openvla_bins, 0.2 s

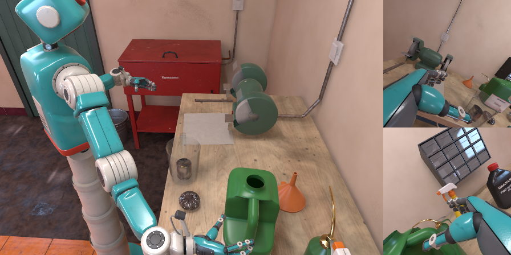R 91 210 557, 77 -38 50, 63 46 -62, 63, tips 10 -8 81, 14 69 82, 3 70 83, -8 70 80, -19 69 68. L -187 -159 1103, 42 64 -65, -91 28 -31, 63, tips 10 8 81, 14 -69 82, 3 -70 83, -8 -70 80, -19 -69 68. Camera 1657, -1 -80 -60

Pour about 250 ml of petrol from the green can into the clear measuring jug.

128 140 137 128 128 128 255 128 128 128 128 128 128 128 128 128 128 128 128 128 128 128 129 140 137 128 128 128 255 128 128 128 128 128 128 128 128 128 128 128 128 128 128 128
